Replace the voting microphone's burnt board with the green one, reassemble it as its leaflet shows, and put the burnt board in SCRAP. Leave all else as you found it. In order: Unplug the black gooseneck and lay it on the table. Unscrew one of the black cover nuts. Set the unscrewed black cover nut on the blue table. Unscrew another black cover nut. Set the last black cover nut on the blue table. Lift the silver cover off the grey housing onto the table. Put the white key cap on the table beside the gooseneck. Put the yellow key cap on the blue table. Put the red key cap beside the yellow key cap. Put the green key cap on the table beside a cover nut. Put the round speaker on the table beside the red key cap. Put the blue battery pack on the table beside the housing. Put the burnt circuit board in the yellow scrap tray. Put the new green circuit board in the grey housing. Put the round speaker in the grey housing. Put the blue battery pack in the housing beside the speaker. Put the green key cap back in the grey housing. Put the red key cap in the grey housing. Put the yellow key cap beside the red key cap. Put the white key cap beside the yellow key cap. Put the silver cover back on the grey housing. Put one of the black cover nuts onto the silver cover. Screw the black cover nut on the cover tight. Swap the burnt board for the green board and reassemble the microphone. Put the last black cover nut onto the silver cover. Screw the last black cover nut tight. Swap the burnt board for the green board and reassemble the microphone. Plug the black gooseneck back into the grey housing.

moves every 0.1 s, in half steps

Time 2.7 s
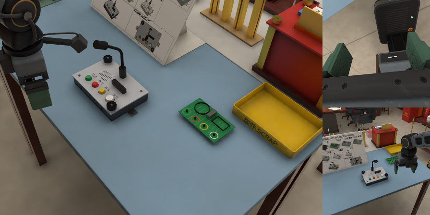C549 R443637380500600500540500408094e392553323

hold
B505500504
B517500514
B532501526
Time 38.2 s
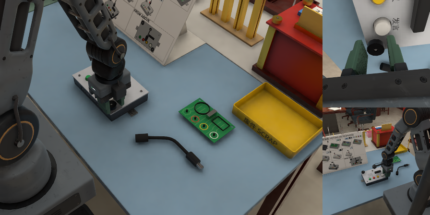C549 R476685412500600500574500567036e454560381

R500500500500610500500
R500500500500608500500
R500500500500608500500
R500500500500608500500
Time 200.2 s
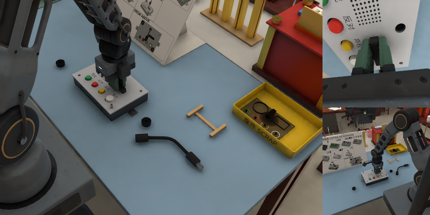C549 R478686433500600500576500565013e456566392

hold
hold
hold
R500502500500500500519
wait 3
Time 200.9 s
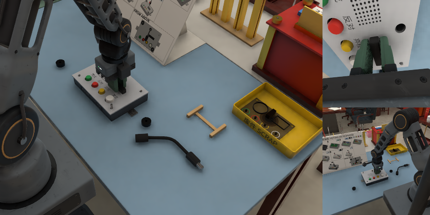C549 R478687433500600500576500565021e456566392

R500500500
hold
R500496500
R500482500
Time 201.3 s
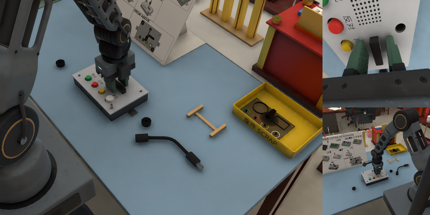C549 R478686433500600500576500565032e456566392

R497466503500496500508
R477458515500472500500
R454460530500446500500
R441472537500428500500
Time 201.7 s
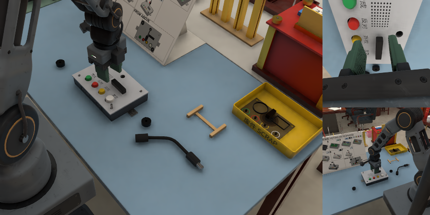C549 R471677437500600500554500584040e451562388

R436484540500420500500
R434492543500420500500
R434496543499420502500
R434500543499418502500
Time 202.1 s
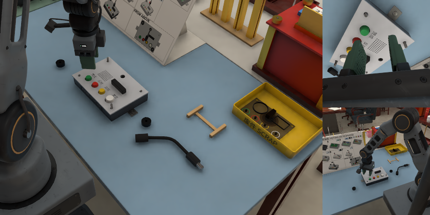C549 R457676446500600500495500600040e444563391

R435502542500418500500
R433502541502418501500
R433504541502418501500
R434508543500418500500
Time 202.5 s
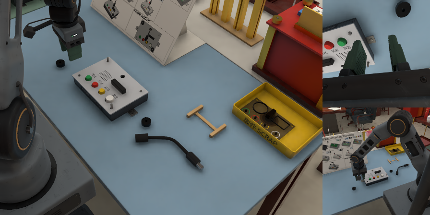C549 R442676456501600500437500578040e438565396

R437514542499422502500
R446530535499434502500
R458544525502448501500
R478548513502472501500
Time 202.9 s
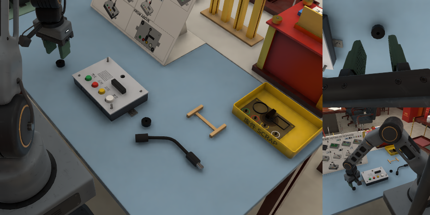C549 R431684463500600500409500541040e433572404

R494542504502492501500
R502524501
hold
R501500498
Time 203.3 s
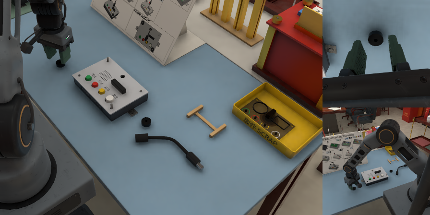C549 R431688463500600500408500540040e432575407

hold
R500502500
R500512500
R500522500
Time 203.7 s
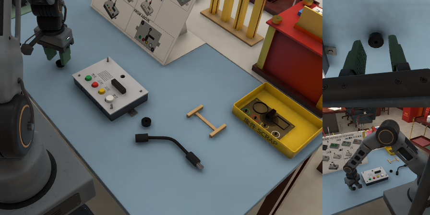C549 R431690463500600500408500540040e432576408

R502526501
R503524499
R501516498
R500504500
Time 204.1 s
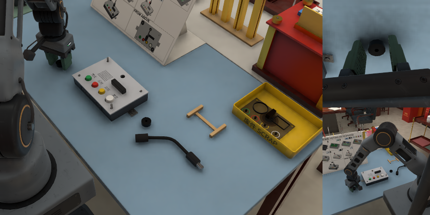C549 R431694463500600500409500540040e432578410

hold
R500498500498500499460
hold
R500500500
hold
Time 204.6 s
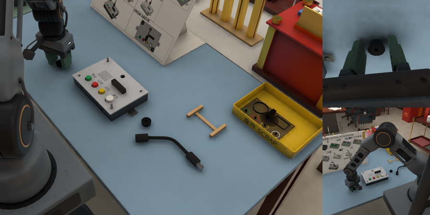C549 R431694463500600499409500540040e432578410

hold
hold
hold
hold
R500498500
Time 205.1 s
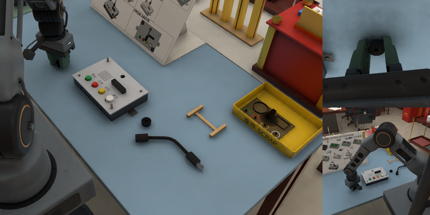C549 R431694463500600500409500540026e432578410

R500484500
R500466500
R500448500
R504436500
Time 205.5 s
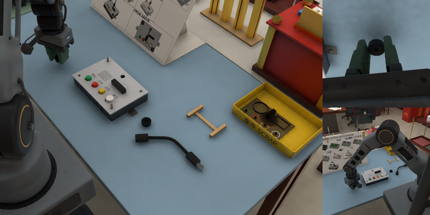C549 R431687463500600500409500540026e432575407

R520436497500506500500
R543446495500512500500
R566464495499516502500
R584480493500520500500
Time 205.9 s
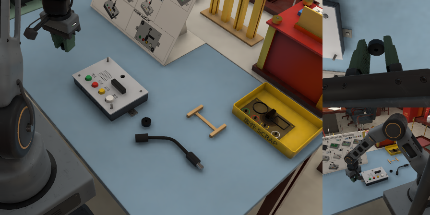C549 R438676462500600500411500546026e436569400

R595492491500524500500
R595500491498524499500
R591508492498522499500
R580516492501520498500
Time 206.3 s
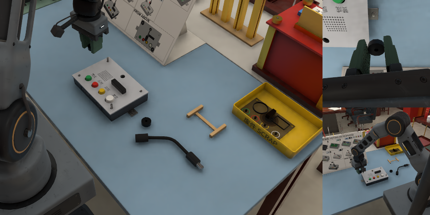C549 R460675460499600499422500562026e446569400

R555522495501514498500
R529524498501508498500
R511516500
hold
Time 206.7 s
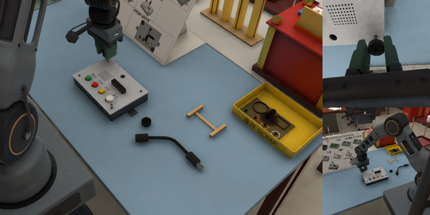C549 R468680459500600500427500568026e450572401

R500500500
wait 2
R503504499
R503508499
R500508500
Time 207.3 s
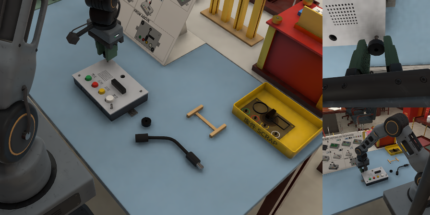C549 R469681459500600500426500568026e450572402

R498506499
R497504497
R497504497
R498506499
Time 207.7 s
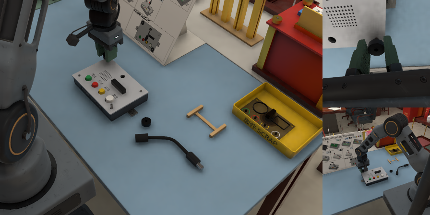C549 R469682459500600500427500568026e450572402

R500510500
R500514500
R500514500
R500508500
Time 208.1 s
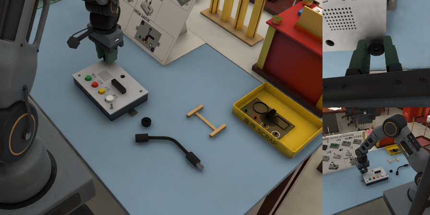C549 R469684459500600500427500568026e451574403

hold
hold
R498504499499546502500
R498504499499592502500
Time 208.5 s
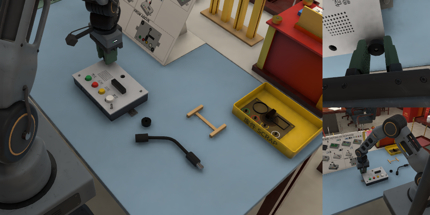C549 R469684459500600500444500583026e451574403

R498504499500608500500
R498504499500610500500
R498504499499610502500
R499504497499612502500
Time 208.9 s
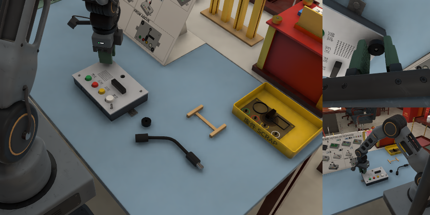C549 R469684459500600500524500597026e451574404

R499504497500612500500
R499504497500610500500
R499504497500610500500
R499504497499610502500
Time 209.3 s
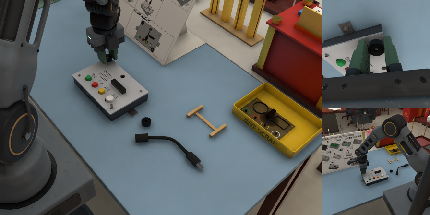C549 R469684460500600500583500556026e451574404

R499504497499610502500
R499502497500610500500
R499502497500610500500
R499502497499610502500
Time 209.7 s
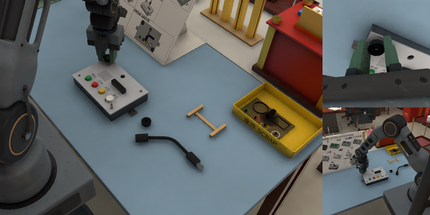C549 R469684460500600500594500467026e451574403

R499502497499610502500
R497502497499610502500
R497502497499610502500
R497502497499610502500
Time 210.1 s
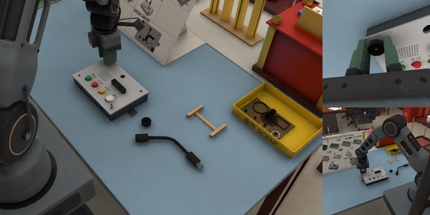C549 R469684459500600500539500408026e451574403

R498502499499612502500
R498502499500610500500
R500502500500610500500
R499502497500610500500
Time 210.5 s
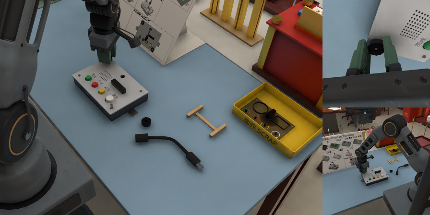C549 R469684460500600500458500409025e451574404

R499502497500610500500
R499502497499610502500
R499502497499608502500
R499502497500602500500
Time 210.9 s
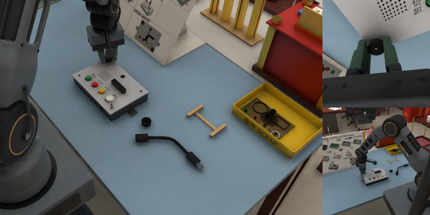C549 R469684460500600500405500469025e451574404

R499502497500564500500
hold
R499502497500504500500
hold
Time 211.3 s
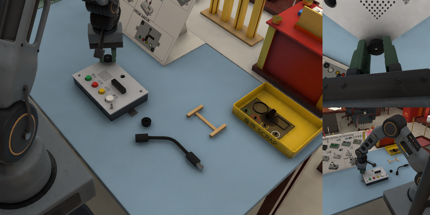C549 R469684460500600500401500487025e451574404

hold
R499502497500500500514
R499502497500500500511
hold
hold
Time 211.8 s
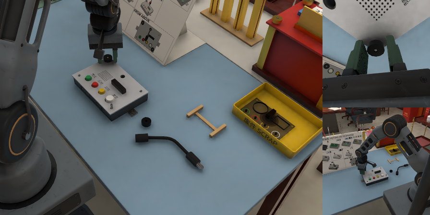C549 R469685459500600500401500488036e451574404

hold
R500500500
R500502500500492500500
R500502500500454500500
R500502500500414500500
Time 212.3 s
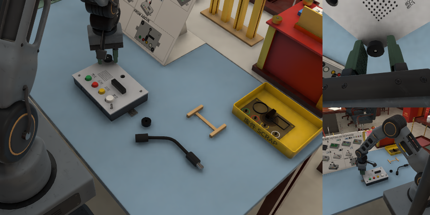C549 R468685459500600500404500473036e451574404

R500500500500394500500
R500500500500390500500
R500500500500392500500
R500500500500392500500
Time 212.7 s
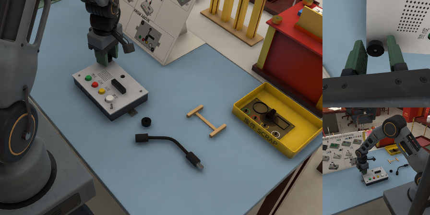C549 R468685459500600500454500411036e451574404

R500500500500390500500
R500500500500390500500
R500500500500392500500
R501500498501392498500
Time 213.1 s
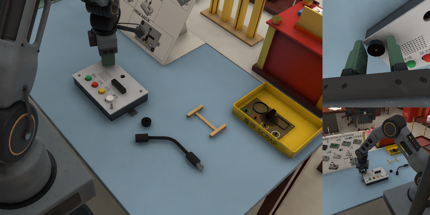C549 R468685459499600500525500403036e451574404

R501500498501390498500
R500498500500392500500
R500500500500392500500
R500500500500390500500
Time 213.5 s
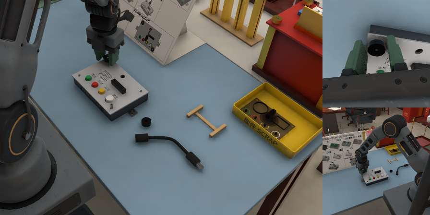C549 R468685459500600500593500462036e451574404

R500500500500390500500
R500500500500392500500
R500500500500392500500
R500500500500390500500
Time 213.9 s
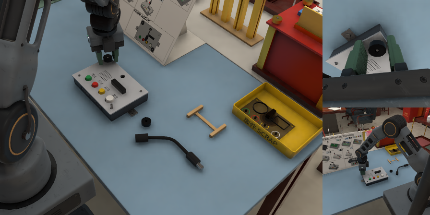C549 R468685459499600500590501543036e451574404

R500500500501390498500
R502500501501392498500
R500500500500392500500
R500500500500392500500
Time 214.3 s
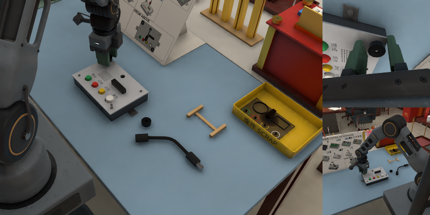C549 R468685459500600500528500596036e451574404

R500500500500392500500
R500500500500390500500
R500500500500390500500
R500498500500398500500
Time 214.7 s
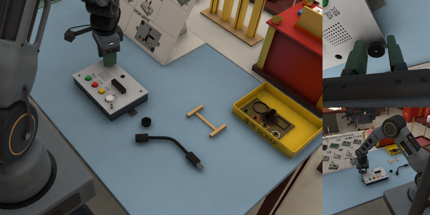C549 R468685459500600500448500585036e451575404

R500498500500438500500
R500500500
hold
R500500500500500500464
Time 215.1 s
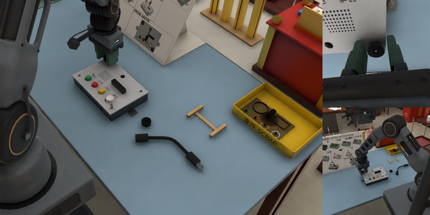C549 R468685459500600499427500568036e451574404

hold
hold
hold
R500500500
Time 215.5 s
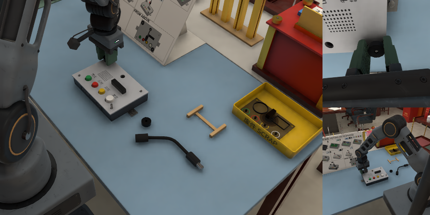C549 R469685459500600499427500568025e451574404

hold
R500500500500508500500
R500500500500546500500
R500500500500588500500
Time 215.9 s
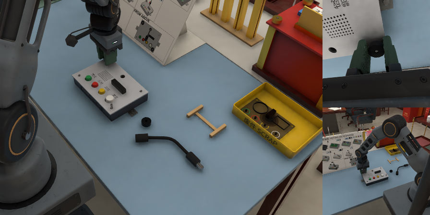C549 R469685459500600499445500584025e451574404

R500500500500606500500
R500500500500608500500
R500500500500608500500
R501500498500608500500
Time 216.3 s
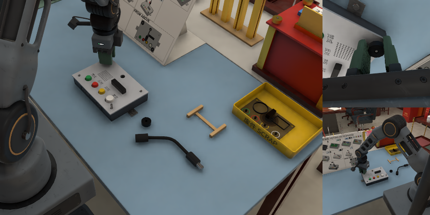C549 R468685460500600500525500597025e451574404

R501500498500608500500
R501500498500610500500
R501500498500610500500
R499500497500608500500
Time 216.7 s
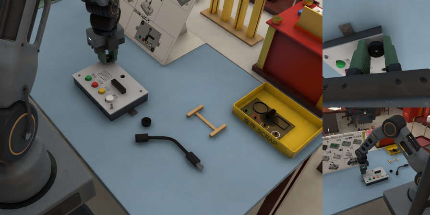C549 R469685460500600500588500547025e451574404

R499500497500608500500
R500500496500608500500
R500500496499610502500
R500500496499610502500
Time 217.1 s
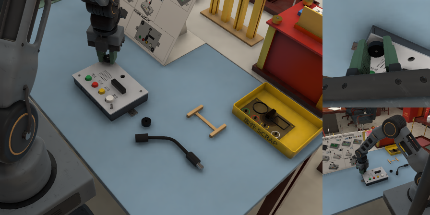C549 R469685460500600500594500466025e451574404

R497500497499610502500
R497500497499608502500
R497500497499608502500
R497500497499610502500
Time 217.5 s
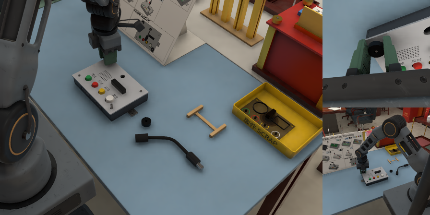C549 R469685460500600500539500408025e451575404

R497498497499610502500
R496498499499608502500
R496498499499608502500
R496498499500608500500
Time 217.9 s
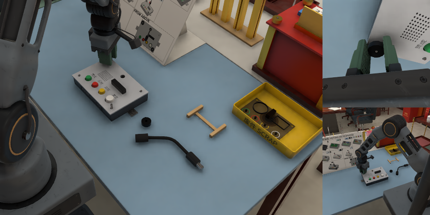C549 R469685459500600500458500409025e451575404

R496498499500610500500
R496498499501610503500
R496498500502608501500
R497498501500600500500
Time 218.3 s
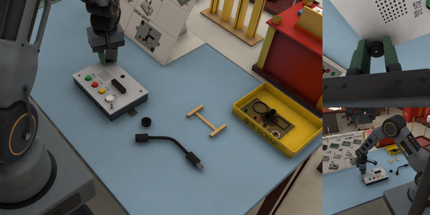C549 R469685459500600500408500461025e451574404

R497498501500562500500
R497498501502522501500
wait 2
R497498501500498500514
R497498501500498500511
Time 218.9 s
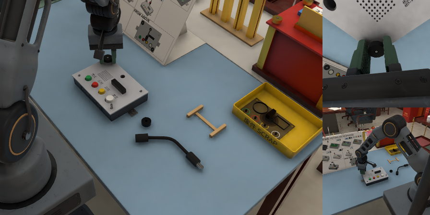C549 R469685459500600499401500488025e451574404

hold
hold
hold
hold
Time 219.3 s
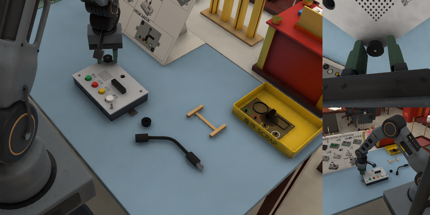C549 R468685459500600500401500488036e451574404

R500500500500492500500
R500500500500454500500
R500500500500412500500
R500500500500394500500
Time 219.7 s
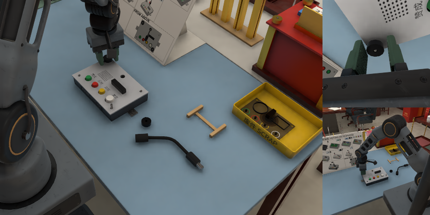C549 R468685459500600500411500455036e451574404

R500500500500392500500
R500500500500392500500
R501500498500390500500
R501500498500390500500
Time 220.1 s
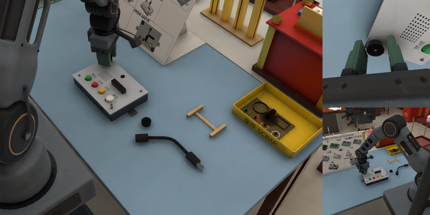C549 R468685459500600500484500401036e451574404

R500500500500392500500
R500500500500392500500
R500500500500390500500
R500500500500390500500
